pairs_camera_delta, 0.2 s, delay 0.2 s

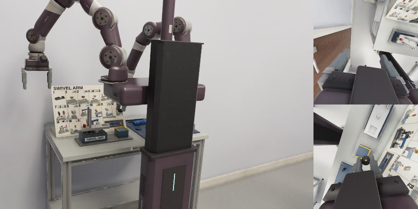R -206 24 1550, -18 98 -4, -91 -15 40, 26. L -549 -85 1242, -7 97 22, 85 -5 52, 94. Base. Camera 551, 7 -97 -23

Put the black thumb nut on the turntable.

R: position x=-73 y=-21 z=-66 rotation rx=+0.5 ry=-12.4 rz=-2.6 grip=-6 | L: position x=+0 y=+0 z=+0 rotation rx=+0.1 ry=+0.0 rz=+0.0 | base forward=+0 left=+0 turn_left=+0.0
